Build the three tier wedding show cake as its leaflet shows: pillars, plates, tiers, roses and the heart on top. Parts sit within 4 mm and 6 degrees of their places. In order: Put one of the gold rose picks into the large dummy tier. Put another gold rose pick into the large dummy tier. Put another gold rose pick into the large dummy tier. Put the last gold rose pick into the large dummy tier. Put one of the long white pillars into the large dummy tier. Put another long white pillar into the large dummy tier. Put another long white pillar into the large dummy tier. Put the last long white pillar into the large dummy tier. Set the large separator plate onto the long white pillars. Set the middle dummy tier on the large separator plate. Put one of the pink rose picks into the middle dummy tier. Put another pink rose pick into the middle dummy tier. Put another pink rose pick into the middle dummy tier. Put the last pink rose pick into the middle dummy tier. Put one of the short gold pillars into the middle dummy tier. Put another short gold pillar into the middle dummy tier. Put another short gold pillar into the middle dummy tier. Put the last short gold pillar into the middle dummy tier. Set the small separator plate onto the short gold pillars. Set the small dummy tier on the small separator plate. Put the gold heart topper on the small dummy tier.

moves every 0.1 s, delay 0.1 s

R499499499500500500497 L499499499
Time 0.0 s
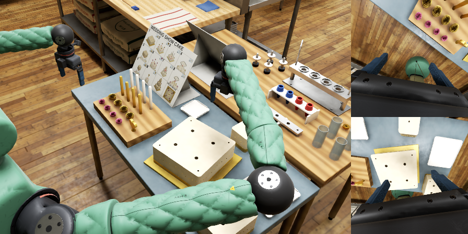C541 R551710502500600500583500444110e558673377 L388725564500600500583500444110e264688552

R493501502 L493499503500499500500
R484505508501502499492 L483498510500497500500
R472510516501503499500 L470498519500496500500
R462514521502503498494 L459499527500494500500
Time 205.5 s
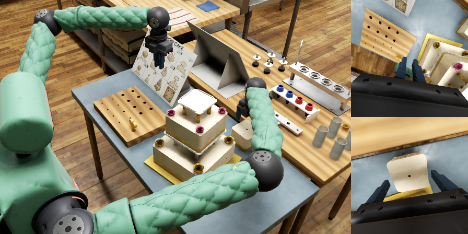C541 R584765534500600500561500421110e563692409 L485704560500600500578500437017e364669589

hold
hold
L501498498
R501498498 L502498496
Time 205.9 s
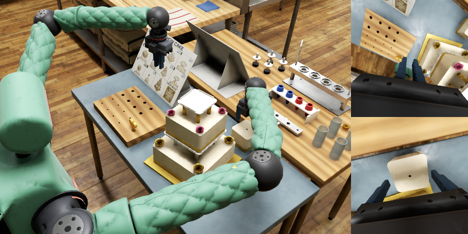C541 R584765534500600500561500421110e563692409 L485704560500600500578500437017e364669589

hold
hold
R500499498
hold
hold
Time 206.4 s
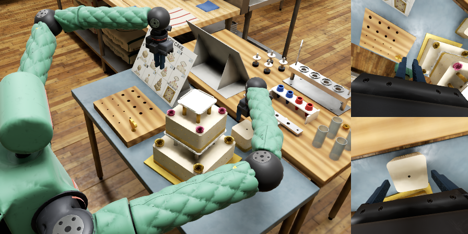C541 R584765533500600500561500421110e563692409 L486704559500600500578500437017e365669589

R499505499 L500498498
R499514498
R499523498
R500526498
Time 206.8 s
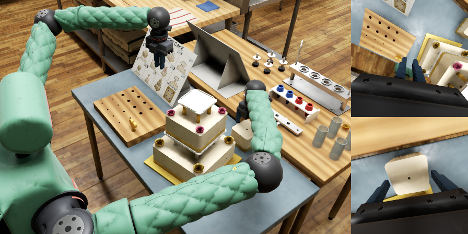C541 R584770533500600500561500421110e563694409 L486703559500600500578500437017e365669589

R499523499
R499517499
R499508499
hold
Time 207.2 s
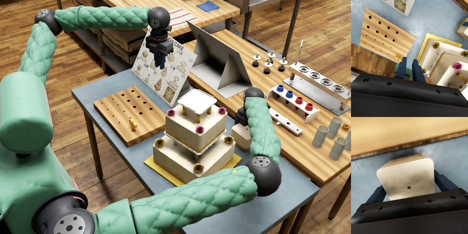C541 R584779533500600500561500421110e563699409 L486704559500600500578500437017e365669589

R500499498
R500499498500500500478
hold
hold
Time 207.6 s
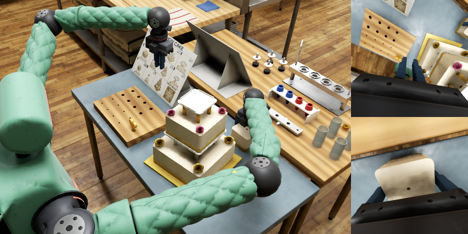C541 R584779533500600500561500421102e563700409 L486703559500600500578500437017e365669589

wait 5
R499498499
R499498500
hold
hold
hold
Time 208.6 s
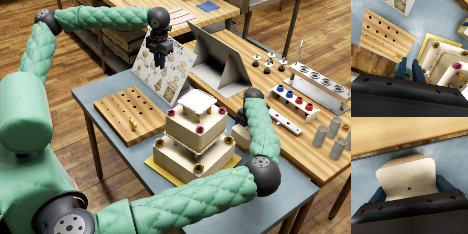C541 R584779534500600500561500421102e563700410 L486703559500600500578500437017e365669589

R499486498
R499473498
R500456499e496482506
R500447499
R499440499
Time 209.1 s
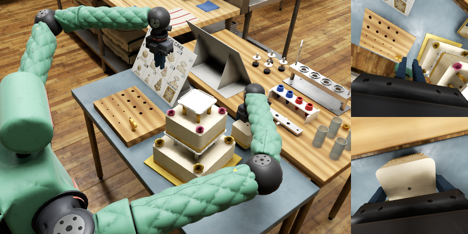C541 R584771533500600500561500421102e563695409 L486704559500600500578500437017e365669589

R499442498
R500442499
R500442499
R500441499e491477511
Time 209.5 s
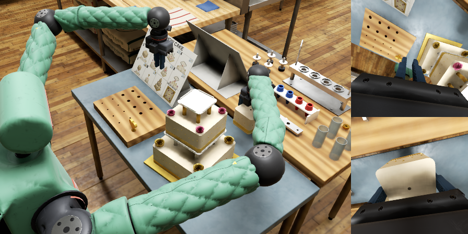C541 R584747533500600500561500421102e562684408 L486703559500600500578500437017e365669589

R499442498
R499440498
R497442497
R492444495
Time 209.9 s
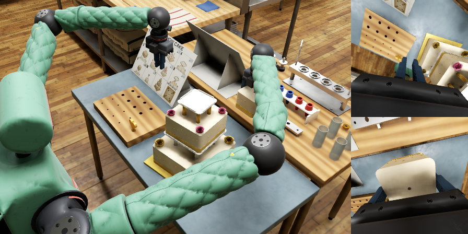C541 R584720533500600500561500421102e558670408 L486703559500600500578500437017e365669589

R484447492
R475451487500498500500e493478498
R467456482500496500500
R460467478500495500500
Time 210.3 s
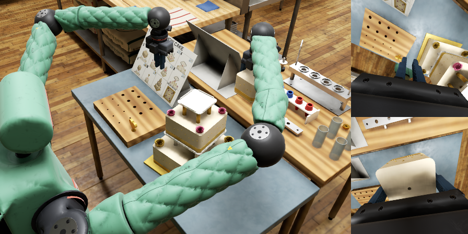C541 R578702531500600500562500421102e557662405 L486704559500600500578500437017e365669589

R456474476500495500500
R452479475500495500500
R451482474500495501500e500490485
R451484474500496501500
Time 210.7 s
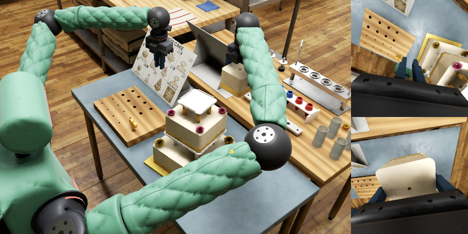C541 R560691522501600500567499426102e557655395 L486703559500600500578500437017e365669589

R450483474500496501500
R451484475499495501500
R451484475499495501500e498492491
R453491476500495501500e498493492
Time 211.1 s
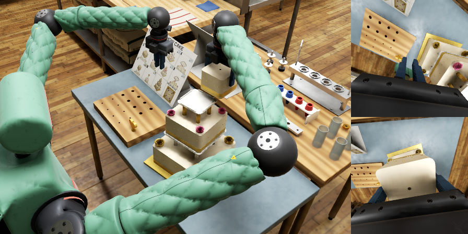C541 R540685512501600500572500430102e557650387 L486703559500600500578500437017e365669589

R457499477500496500500e500498493
R471510484e503505498
R486517492500499501500e505510503
R496514497
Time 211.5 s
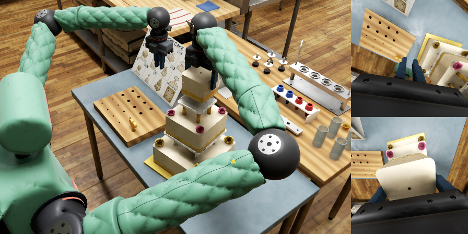C541 R523685503501600500575499434102e557647382 L486703559500600500578500437017e365669589

hold
hold
R498498498
hold
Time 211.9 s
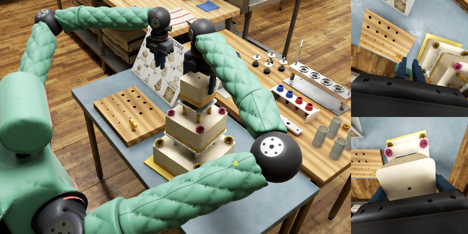C541 R523688503500600500576500434102e557648382 L486704559500600500578500437017e365669589

hold
hold
hold
hold
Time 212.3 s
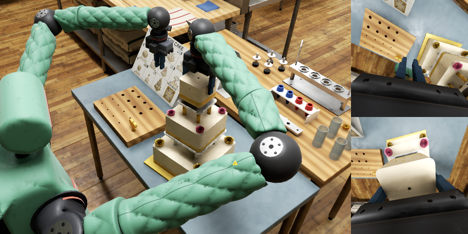C541 R523688503500600500576500434102e557648382 L486703559500600500578500437017e365669589

hold
hold
R500503498
R500508498
R500509498
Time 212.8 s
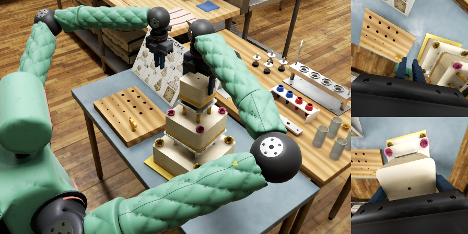C541 R523690503500600500576500435102e558649382 L486703559500600500578500437017e365669589

R500506498
R500505498
R499504498
R499502498
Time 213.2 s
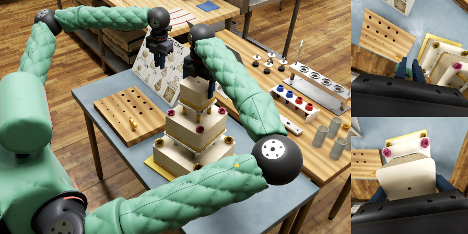C541 R523693503500600500576500434102e558650382 L486703559500600500578500437017e365669589

hold
hold
R500499499500500500510 L493508495500502500505
R500497499 L485519490500504500516
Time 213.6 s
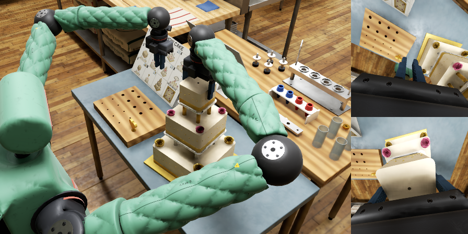C541 R523693503500600500576500434106e558651382 L485704559500600500577500437017e364670590

R499487499 L477531486500506500500
R500473497 L472537483500507500518e481519504
R503461493e494487499 L469543481500507500500e478520503
R508457486e494486493 L468542480500507500511e479521503
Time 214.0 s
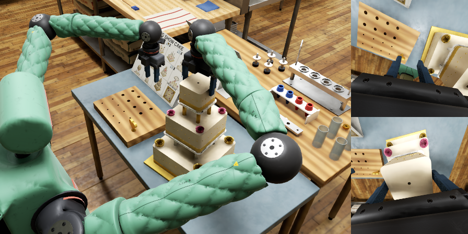C541 R523687503500600500576500434110e558649382 L476718554500600500572500431043e358675591

R517467473500505500500e499492480 L468543480500508500500e479523503
R527486462500511500500e505503467 L469544481500508500514e480523502
R533500455500513500500e508510459 L471546481500509500500e481523501
R534504453500513500500e508512457 L473547482499509501500e483522501
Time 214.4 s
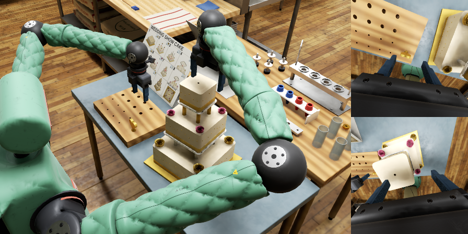C541 R531677491500600500569500427110e557645372 L463736546500600500564500423068e347683591

R532504454500512500500e506512458 L479547487499506501500e488521501
R533504453500512500500e505514457 L483549491e492520501
R532504453500512500500e503515459 L490540494
R533504452500512500500e502515458 L495529497
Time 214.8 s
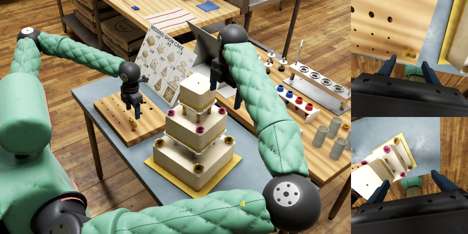C541 R545679473500600500556500417110e559649352 L455756542500600500558500419068e340692591

R532505453499512500500e501515461 L499514498
R531508455499512500500e500516464
R527516461500511500500e500518468 L500499499
R520524470500507499500
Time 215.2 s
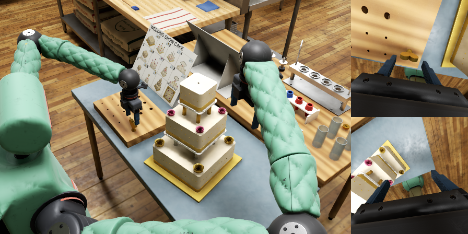C541 R558682455500600500540500408110e559655333 L455762541500600500558500419068e340694592

R512527482
R505524491500501500500
R500514497
hold
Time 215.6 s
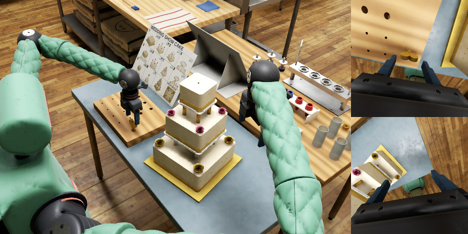C541 R563693448500600500536500407110e559662324 L455762541500600500558500419068e340695592

hold
R499498499
hold
R500499499
L499499500
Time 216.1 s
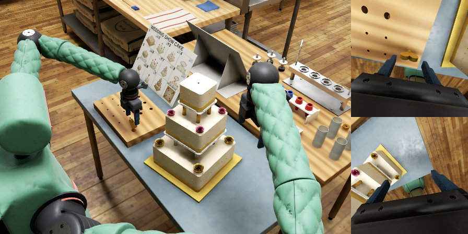C541 R562693448500600500536500407110e559663324 L455762541500600500558500419068e340694592

hold
hold
hold
L499506499501500499500
L499515499
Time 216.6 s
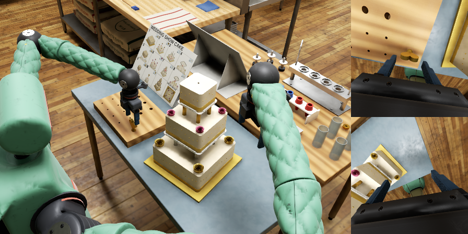C541 R562693448500600500536500407110e559663324 L454762542500600500558500419068e339695592

L499521499
L500521500
L500518500
L500511499
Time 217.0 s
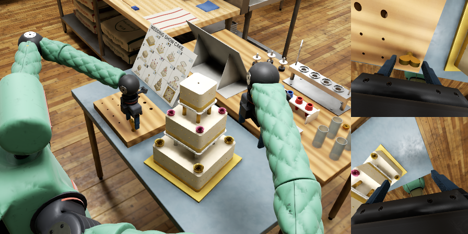C541 R563693448500600500536500407110e559663324 L454770542500600500558500419068e340698592

L499505499
hold
hold
L500498499500500500476
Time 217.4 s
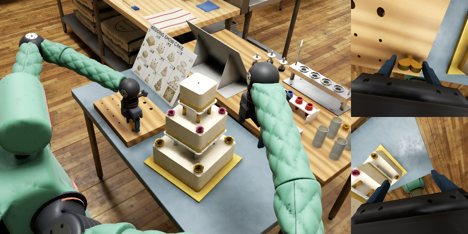C541 R562693448500600500536500407110e559663324 L454774542500600500558500419068e340699592

hold
hold
hold
hold
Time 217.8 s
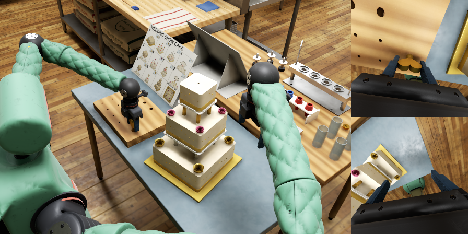C541 R563693448500600500536500407110e559663324 L454774542500600500558500419053e340699592

hold
L499496499
L499486499
L500473499
L500458499e502485499
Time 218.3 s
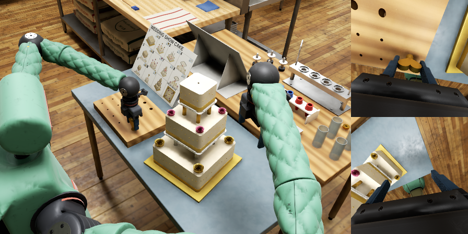C541 R563693448500600500536500407110e559663324 L454769542500600500558500419053e340698592

L500447499e500481499
L500440499e502479498
L500442498e503481499
L502441497e508480499
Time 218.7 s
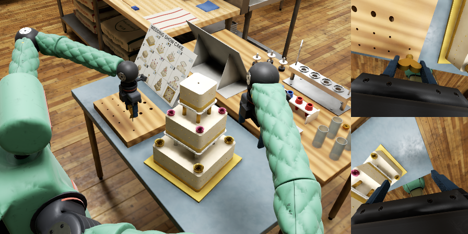C541 R562693448500600500536500407110e559663324 L455746542501600500558500419053e338690591

L505441496e514479499
L510443494e519478500
L515444491e525476500
L520447487500499500500e533472499
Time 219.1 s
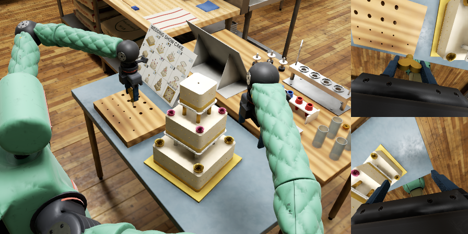C541 R563693448500600500536500407110e559663324 L457726540500600500558500419053e341683590

L525449484500497500500e539470498
L529454481500496500500e544470496
L532456480500496500500
L535456479500496500500
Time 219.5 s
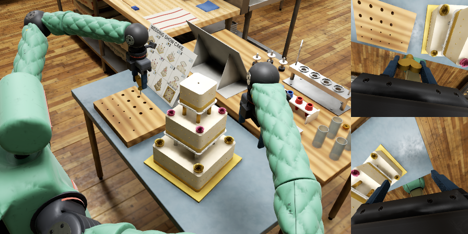C541 R563693448500600500536500407110e559663324 L468706534500600500562500421053e354671589

L535458478500496500500
L534459478500496500500e546471488
L534458479500497499500e545470485
L535457479500497499500
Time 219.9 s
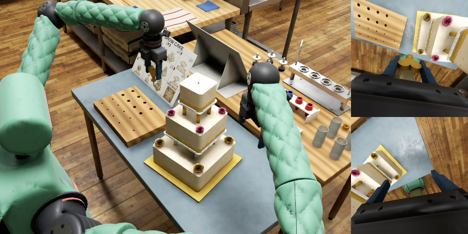C541 R563693448500600500536500407110e559663324 L483689525499600500566500425053e372659586

L534458479500496499500
L534458479500496500500
L534458480500497500500e542474478
L534458480500497500500
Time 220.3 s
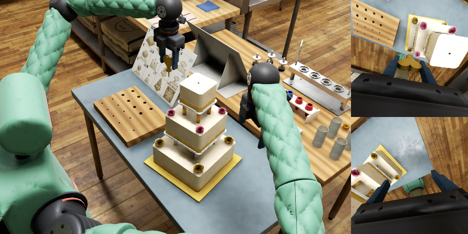C541 R563693448500600500536500407110e559663324 L498672517500600500570500428053e389647578

L533459479501496499500
L534461478501495499500
L536466479500495499500e541480471
L533491481500496500500
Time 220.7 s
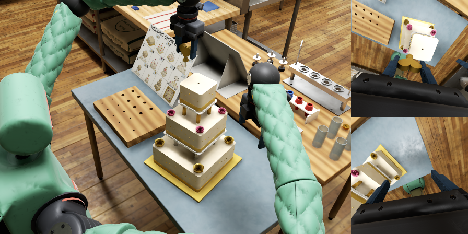C541 R563693448500600500536500407110e559663324 L515654507500600500575500433053e408633565

L527516484
L516530491
L505526498
L498515500
